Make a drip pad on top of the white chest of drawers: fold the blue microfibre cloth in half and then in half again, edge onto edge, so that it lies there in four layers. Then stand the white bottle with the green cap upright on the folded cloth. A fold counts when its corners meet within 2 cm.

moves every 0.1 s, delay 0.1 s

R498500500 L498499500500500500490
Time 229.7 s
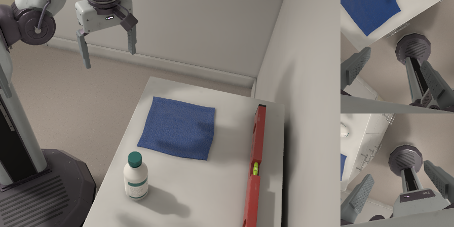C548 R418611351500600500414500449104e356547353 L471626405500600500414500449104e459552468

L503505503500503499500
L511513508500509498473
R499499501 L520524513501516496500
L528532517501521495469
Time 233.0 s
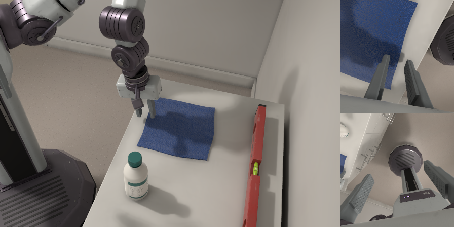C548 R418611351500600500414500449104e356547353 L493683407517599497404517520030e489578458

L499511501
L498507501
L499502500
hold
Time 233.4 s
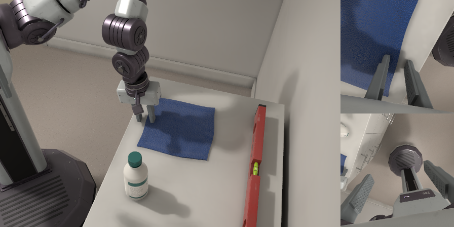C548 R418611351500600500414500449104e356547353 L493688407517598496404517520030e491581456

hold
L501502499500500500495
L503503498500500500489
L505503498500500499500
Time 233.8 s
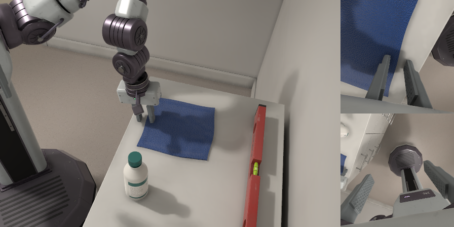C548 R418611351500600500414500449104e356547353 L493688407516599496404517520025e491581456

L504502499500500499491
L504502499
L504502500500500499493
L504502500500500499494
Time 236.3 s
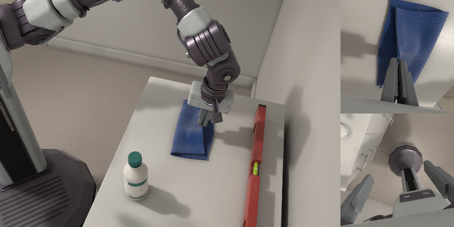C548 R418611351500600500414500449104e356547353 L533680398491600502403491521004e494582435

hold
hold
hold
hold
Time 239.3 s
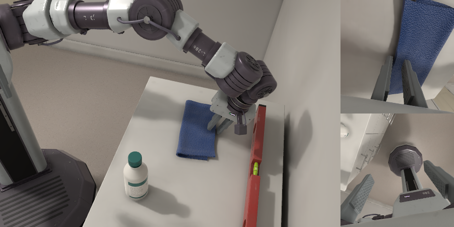C548 R418611351500600500414500449104e356547353 L540686398468595507407468519020e497599413

L503487499499500497503
L507475498499500494512
L507463498498501489500
L504460498498504486506
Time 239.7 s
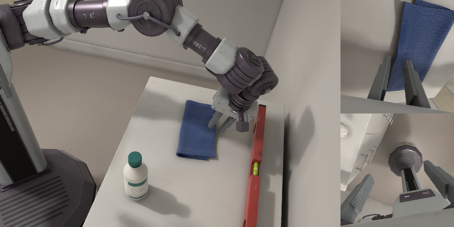C548 R419611351500600500414500449104e356547353 L542681398472596506406471520029e496595413

L498465495497514487500
L493475491498525490500
L490486487500532495500
L490492486501534499500
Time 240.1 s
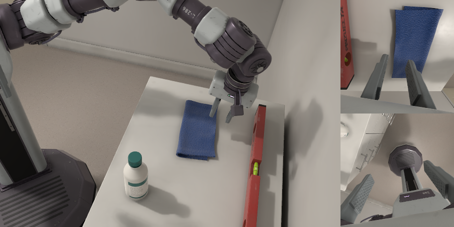C548 R418611351500600500414500449104e356547353 L542669396489599505408488537035e491580421

L491496487502534501500
L490496487502535502500e494500480
L490496487502535502500e498506483
L490496487502535501500e502509486
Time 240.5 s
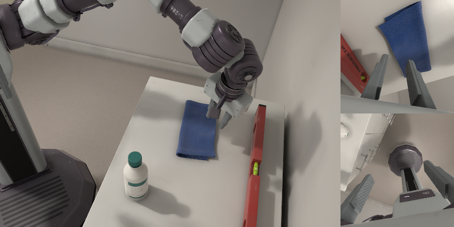C548 R418611351500600500414500449104e356547353 L539667390493599511434487574035e487576415

L491496487502535501500e502509488
L490496486502535501500e502508489
L490496486502534502500e501507490
L491496487502533502500e500505491
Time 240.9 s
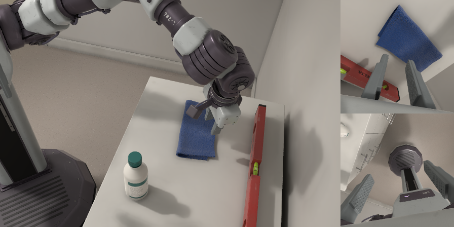C548 R418611351500600500414500449104e356547353 L535665385498599516475484596035e487578411

L492496488502530501500e500504492
L493497490501524501500e499503494
L495498494501515501500e499503495
hold
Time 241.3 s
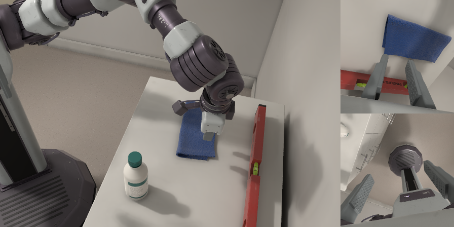C548 R418611351500600500414500449104e356547353 L532664380503598519515481597035e487579410

hold
hold
L506508497496499500500
L515518494492499501500
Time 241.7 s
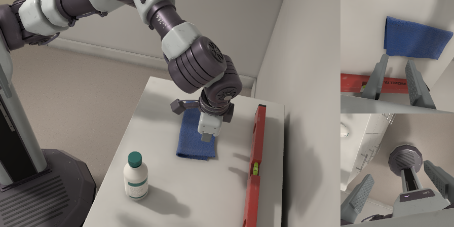C548 R418611351500600500414500449104e356547353 L532664379504598519521481596035e487579409

L524528491489500502500
L528531490488500502500
L523530491490500501500
L516527494493500500500
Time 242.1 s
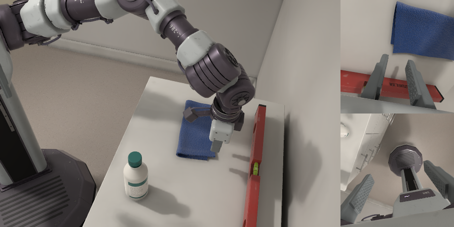C548 R418611351500600500414500449104e356547353 L540674376501600507521493598035e492587410

L506524496496500500500
L500522499
L495517501499500499500
L492512502
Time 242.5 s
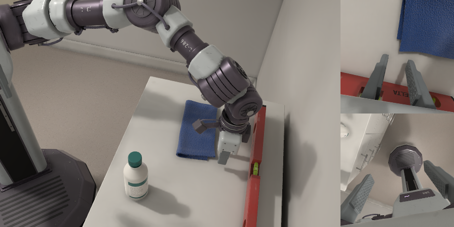C548 R418611351500600500414500449104e356547353 L545684374499600501520499598035e495595411

L489505501
L487501502
L486499501
L487498502
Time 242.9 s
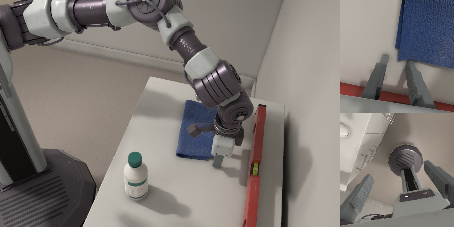C548 R418611351500600500414500449104e356547353 L541688374500600500521500598035e496595415

L491499502
L495499501
hold
hold
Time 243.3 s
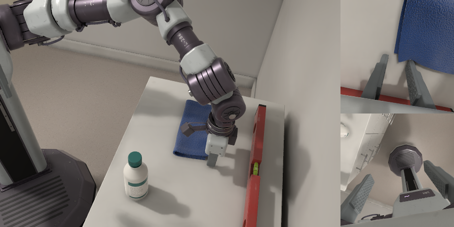C548 R418611351500600500414500449104e356547353 L538688375500600500521500598035e497593418

L501489500
L502479501
L499466504504499499500
L493460508509498499500
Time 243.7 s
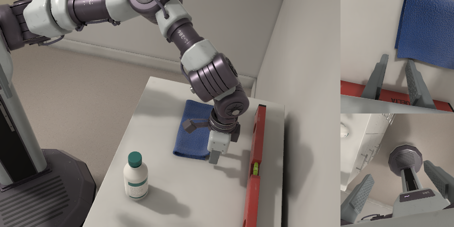C548 R418611351500600500414500449104e356547353 L539683375500600500521500598035e496592417

L489459511513497498500
L488465512514496498500
L491479509511497499500
hold
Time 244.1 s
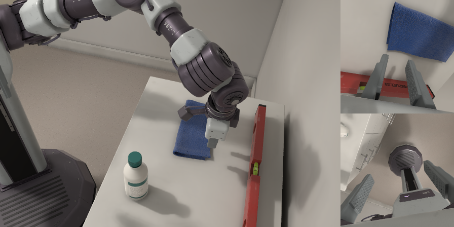C548 R418611351500600500414500449104e356547353 L536669379503599516516484597035e490583410

L498499503
hold
hold
L490505498500501499500
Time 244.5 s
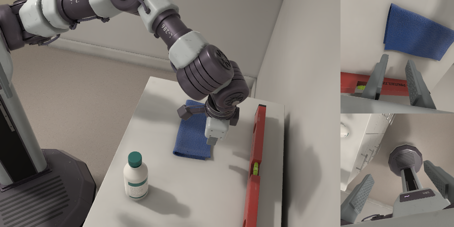C548 R418611351500600500414500449104e356547353 L536668380503598519516481597035e488582407

L482513496500503499500e506505508
L475522494500504500500
L474527494500504500500
L479528495500504500500
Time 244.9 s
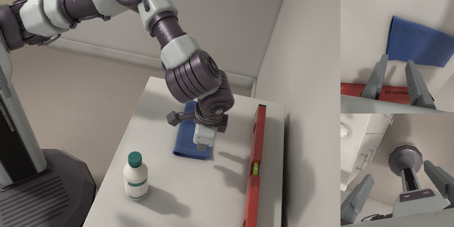C548 R418611351500600500414500449104e356547353 L529674378504598519519481596035e490583411

L486526496
L493521499
L496517500
L499513501
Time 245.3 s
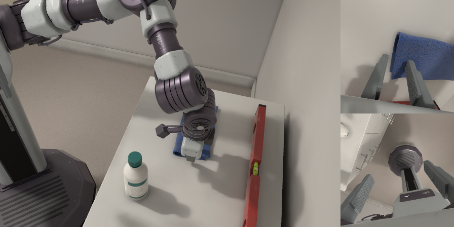C548 R418611351500600500414500449104e356547353 L525684377505598519522480596035e492587412

L499511501
L499507500
L498503501500500500503
L498503501500500500503
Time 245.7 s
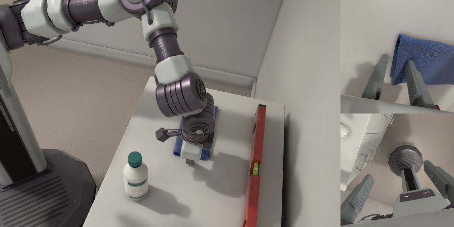C548 R418611351500600500414500449104e356547353 L525687377505598518522481596034e493589412

hold
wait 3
L499504501
L499505503501500501493
L499506504
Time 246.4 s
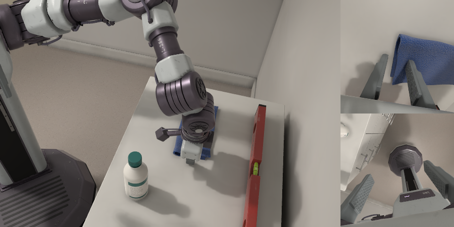C548 R418611351500600500414500449104e356547353 L525687377505598518522481596036e493589412

L499507506501500500486
L500507509
R499499502 L500505510501500500490
L501505511
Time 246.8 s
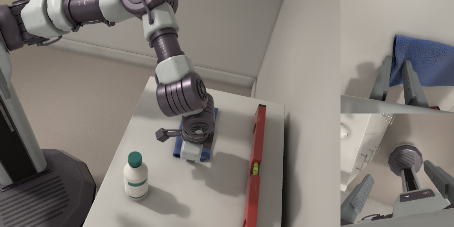C548 R418611350500600500414500449104e356547353 L525688377504598517522482596022e494589413

L500503508
L500503505501500500493
L499503503501500500493
R499500500 L499502502500500500495
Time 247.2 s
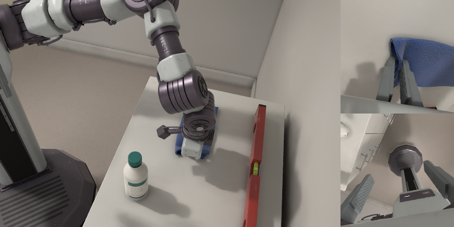C548 R418611351500600500414500449104e356547353 L525689380504598518522481596010e494590414

hold
hold
hold
hold
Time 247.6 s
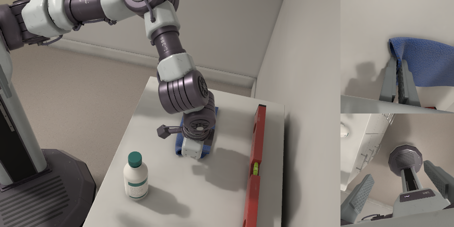C548 R418611351500600500414500449104e356547353 L525689380505598519522481596007e494590414

hold
L499491503497500501500
L499480506494500501500
L500470511490500502500
L501466514489500502500
L502467519488500502500
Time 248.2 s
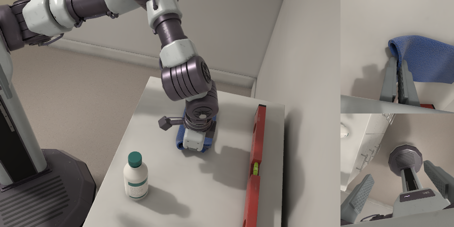C548 R419611351500600500414500449104e356547353 L526683382503599512522488597006e495586423

L503471523489500502500
L504477527489500502490
L504482530490500503500e496502547
L505491533492500502500e496505542
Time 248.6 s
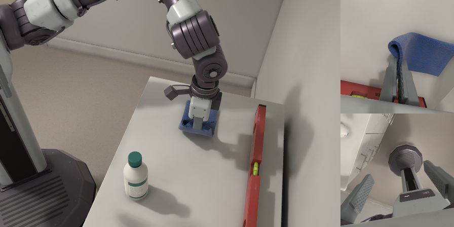C548 R418611351500600500414500449104e356547353 L528671391500600496522504597006e495584443

L505497534493500501500e495505537
L505505534492500501500e496515540
L504509532490500502500e497524542
L503512528490500502500e497526537
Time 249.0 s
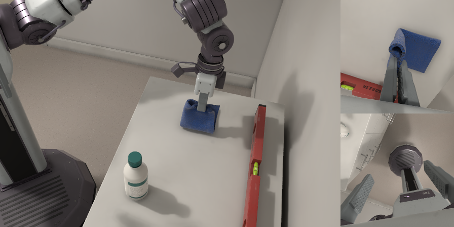C548 R418611351500600500414500449104e356547353 L531670403497599485522515596005e493586460

L503510521491500502500e496519528
L501506511494500501500e497510514
L499501504
hold
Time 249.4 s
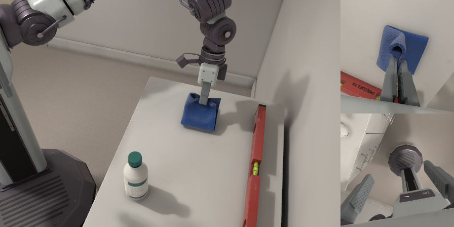C548 R418611351500600500414500449104e356547353 L533674412494596474522527594005e492594472

hold
hold
L500504504497500501500
L500509507494500501500
